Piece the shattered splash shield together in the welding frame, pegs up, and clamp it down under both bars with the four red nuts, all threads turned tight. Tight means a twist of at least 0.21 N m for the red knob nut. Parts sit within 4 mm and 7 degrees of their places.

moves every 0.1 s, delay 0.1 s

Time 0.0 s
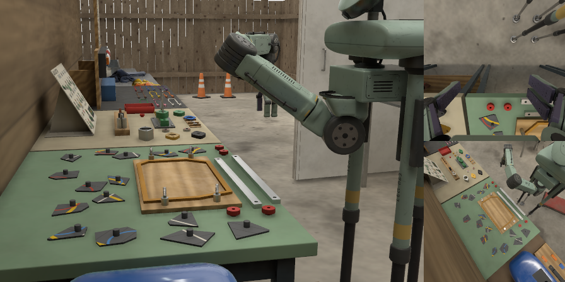C513 R547576682500600500520500402120e516520597

hold
R500497500
R500491500e500491500
R500485500e500483500
R500484500e499482500
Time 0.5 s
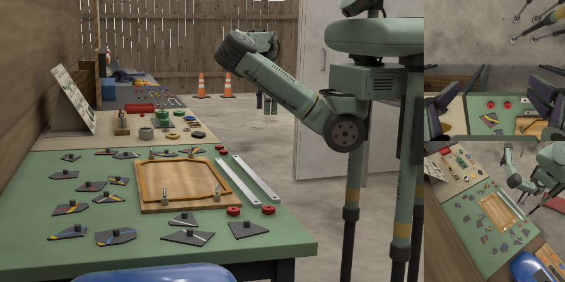C513 R547573682500600500520500402120e517518597

R500489500e500488500
hold
hold
hold
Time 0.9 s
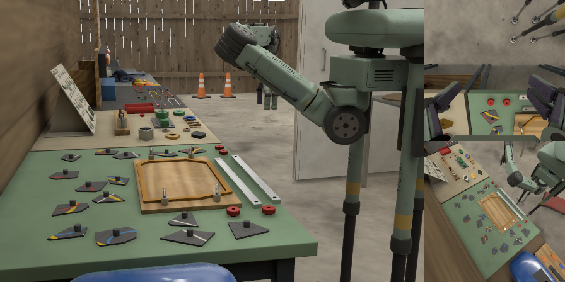C513 R547569682500600500520500402120e517513597

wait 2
B501499500
B504494500
B509487500
B515478500
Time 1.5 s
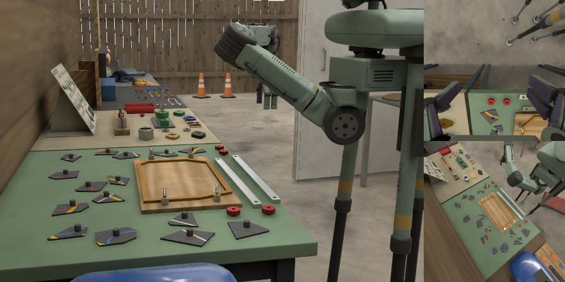C513 R546569683500600500520500402120e516513598

B520471500
B523467500
B525464500
B526463500
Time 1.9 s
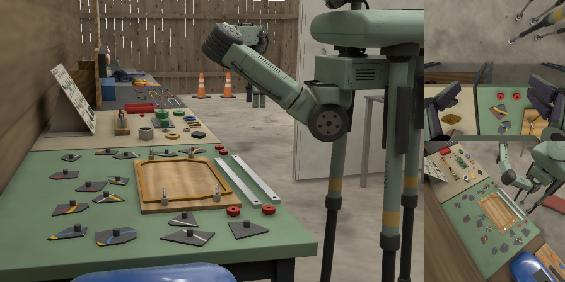C513 R536569693500600500520500402120e506513608

B526462500
B524464500
B522468500
B518474500
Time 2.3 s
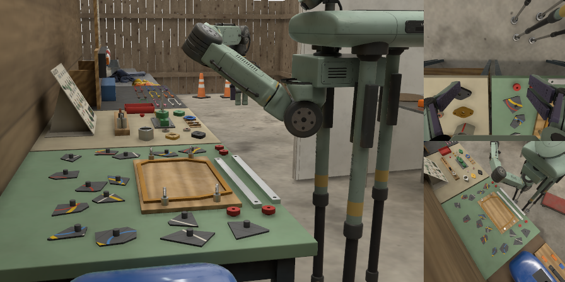C513 R521569707500600500520500402120e491513622

B514480500
B509487500
hold
hold
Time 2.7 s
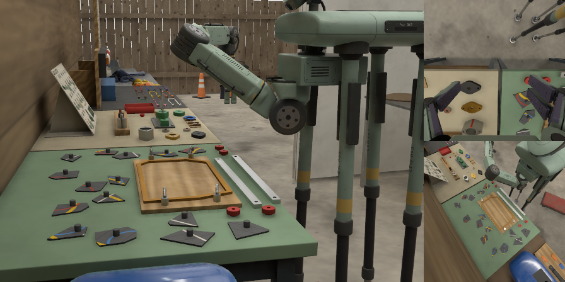C513 R513569715500600500520500402120e483513629

hold
hold
hold
hold
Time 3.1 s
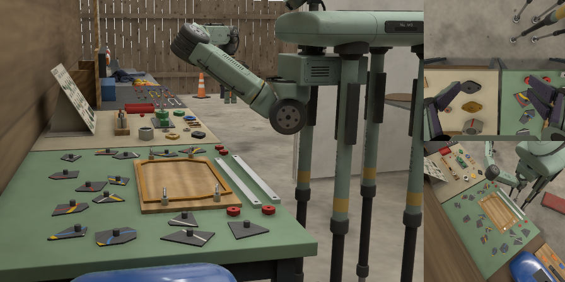C513 R514569714500600500520500402120e483513629

hold
R496500498500499500460e497504498
R490501495500498500460e492511495
R477502487500495500460e483524488
R463502479500491500500e475538481
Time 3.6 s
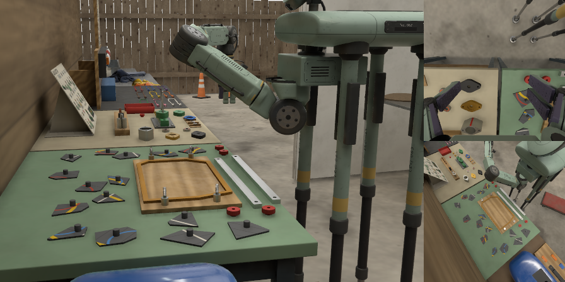C513 R512569713500600500521500402120e482515628

R452503473500489500500e478536472
R444504469499487500500
R442504468499486500460
R441504468499486501460
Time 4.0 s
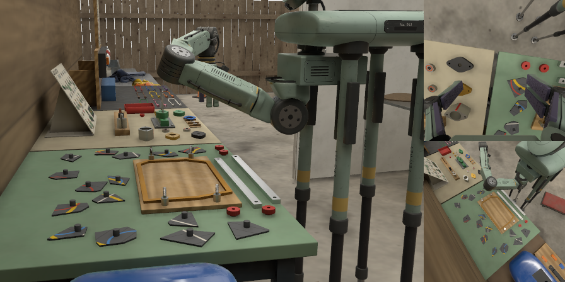C513 R492570702501600500536500407111e473529616

R443504468499487501460e501506467
R441505467500487501460e504502468
R443505468500487501460e506498473
R442505468499486501460e505500479
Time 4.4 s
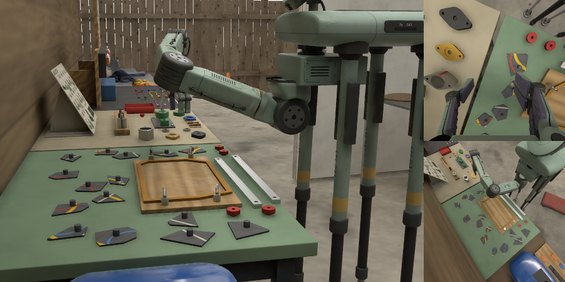C513 R466572688501600500555500416075e473532600

R443505469499487500460e502504485
R443505469500487500500e501505488
R441505468500486501500e500505492
R442505469500487501500e499506497
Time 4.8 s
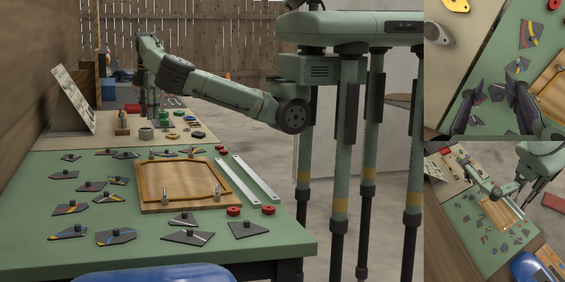C513 R441575674501600500571499429039e474534593

R442505469500487501500e497505503
R442505468499487501500e496505509
R442504468499487501500e495505515
R444504471500487502500e493506521
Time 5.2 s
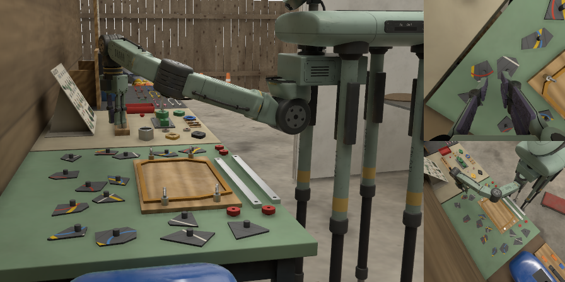C513 R415577660501600500584499445026e473536594

R448505474500488502500e493506527
R453505476500489502500
R460511480499491502500
R469523484499493501500
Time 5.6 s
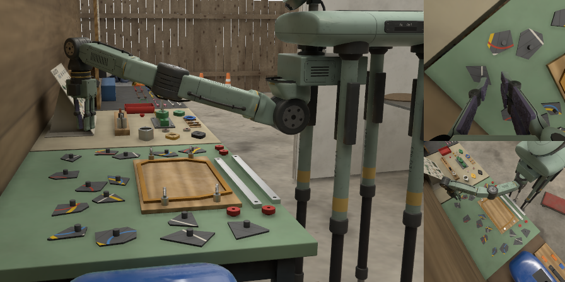C513 R393579647501600501592499461026e470539606

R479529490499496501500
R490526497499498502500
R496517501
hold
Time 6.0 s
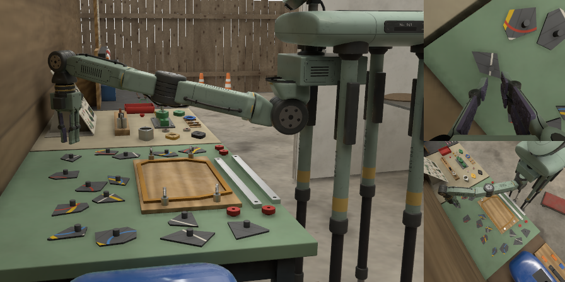C513 R383590642501600500595499468026e468546615

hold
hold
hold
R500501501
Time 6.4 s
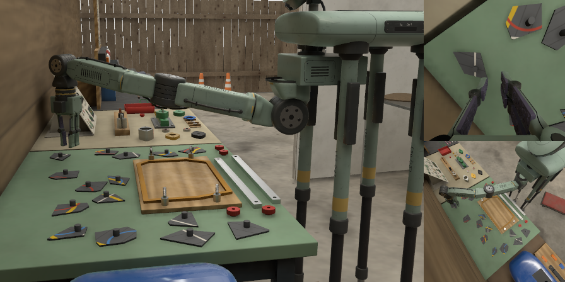C513 R383592642500600500595500468026e467547614

R500505504
R499509507
R499511510
R499513512
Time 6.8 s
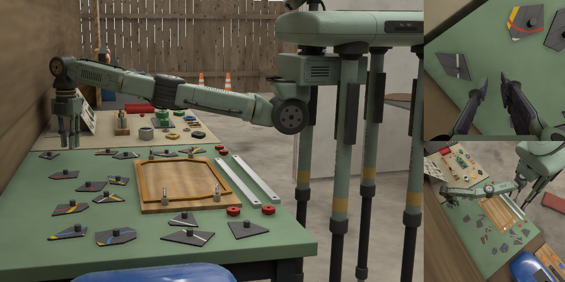C513 R383593643500600500595500468026e467548615

R499514509
R500514505
R500511502501500500500
R500508500
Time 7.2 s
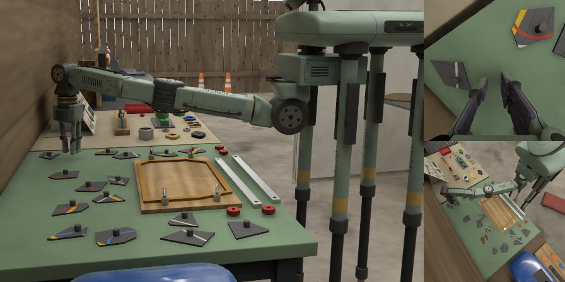C513 R383599647500600500595500468026e467551617

R500504500
hold
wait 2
R500501500
R500502500
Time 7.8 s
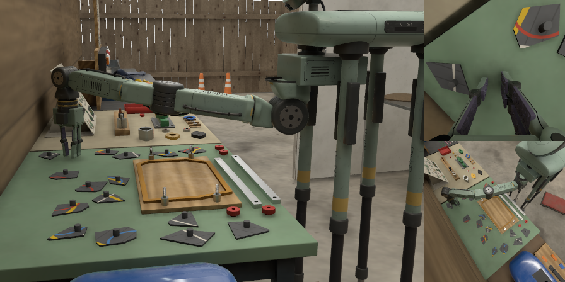C513 R383602647500600501595500468026e467552615

R500502500
R500502500
R500503500
R500503500
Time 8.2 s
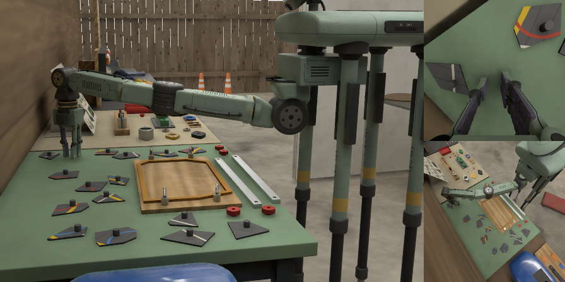C513 R383602647500600501595500468026e467552615

R500503500
R500502500
R500502500
R500503500
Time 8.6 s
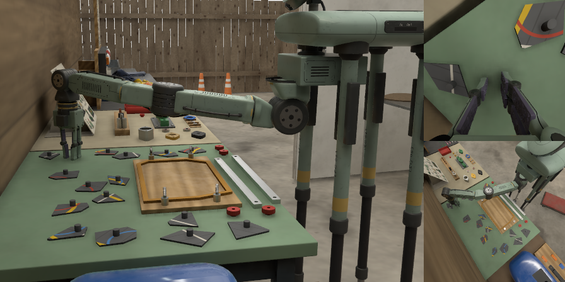C513 R383604647500600501595500468026e466553615

R500503500
R500500500
hold
hold
hold
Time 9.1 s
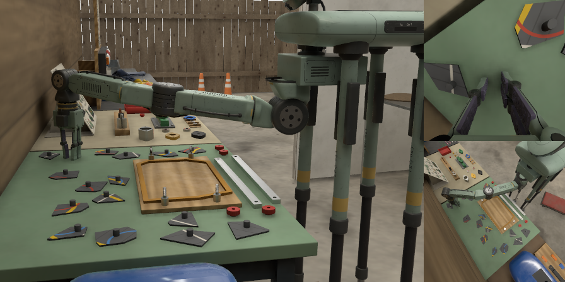C513 R383604647500600500595500468026e466553615

hold
hold
R500499500
R500497500
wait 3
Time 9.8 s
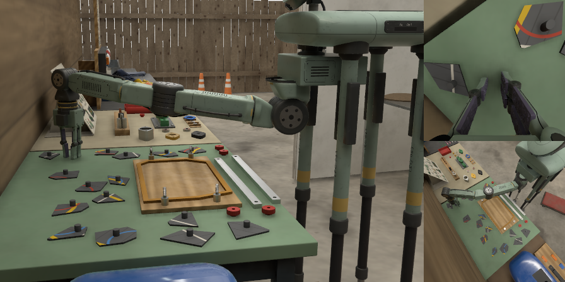C513 R383603647500600501595500468026e466553615

R500491500
R500482499
R500476498500498500500
R499475496500496500500
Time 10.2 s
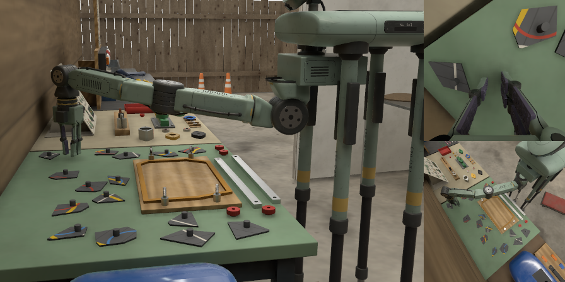C513 R383599647500600501595500468026e467551616

R499483493499492500500
R498493489499489500500
R498499491500490500500
R499500494500494500500
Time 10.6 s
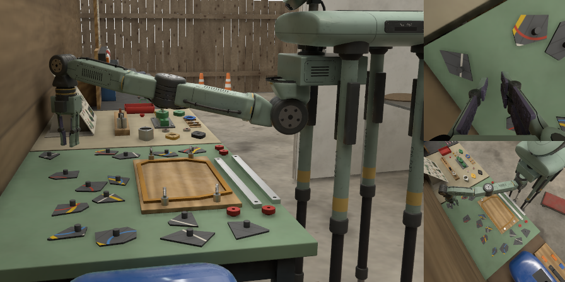C513 R382592644500600500598500479026e467547619

hold
R500501499500499500500
hold
hold
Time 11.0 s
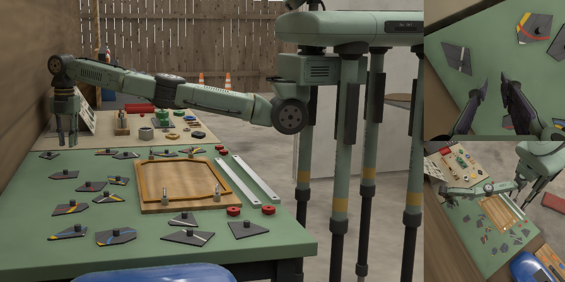C513 R382592643500600500599500485026e467548618

hold
R500500499
R500500498 B500499500
R501500497 B500497500
R501500497 B501496500
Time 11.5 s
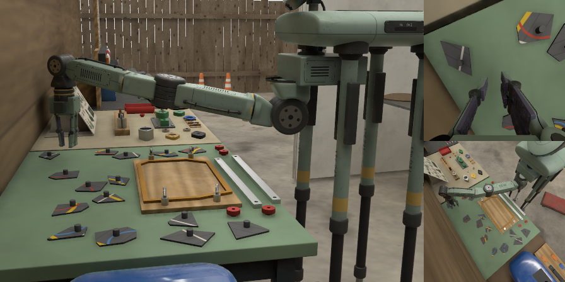C513 R382592642500600500599500485026e467548618

R502500496 B501495500
R502500495 B501494500
R502500493 B501493500
R503500494 B501493500
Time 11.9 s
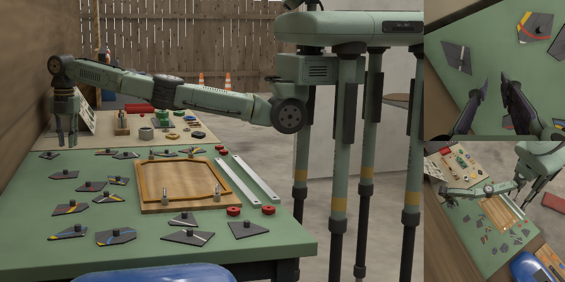C513 R382592642500600500599500485026e467548615

R503500492 B501492500
R504500490 B502491500
R504500490 B502490500
R504500490e502497485 B502489500
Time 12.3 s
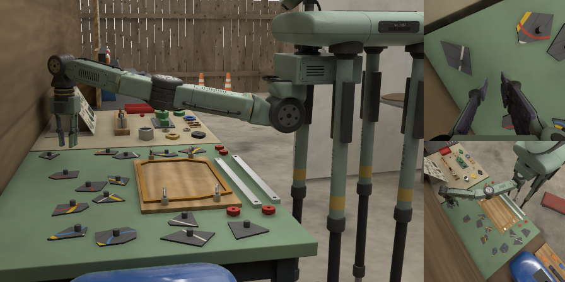C513 R382592642500600500599500485026e466548612

R504500489e502496486 B502488500
R505499488 B502487500
R505501488 B502487500
R505501487 B502486500
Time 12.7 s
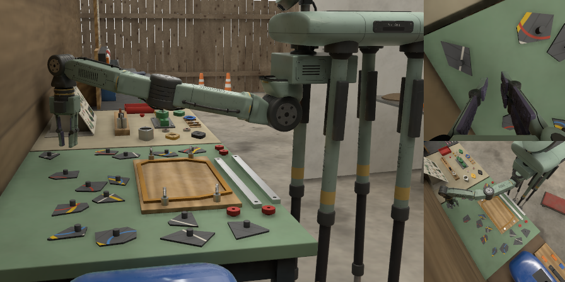C513 R382592642500600500599500485026e465547610

R505500485 B502486500
R505500486 B503485500
R506500486 B503485500
R506500485 B502484500
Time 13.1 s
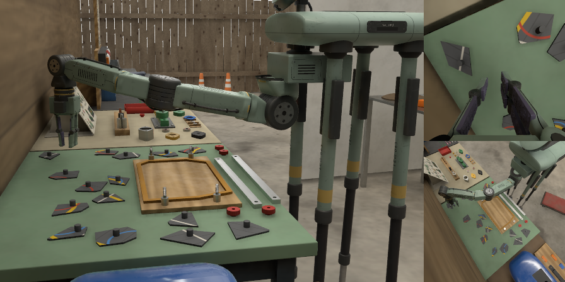C513 R382592642500600500599500485026e464547608

R506500484 B502484500
R506499484 B503484500
R505500484 B503483500
R506501484e506497485 B503483500
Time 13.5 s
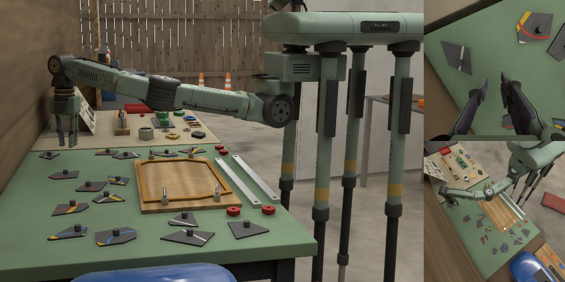C513 R382592642500600500599500485026e464548608

R506500485 B503483500
R506499483 B503483500
R506501484 B502484500
R506500485 B502484500
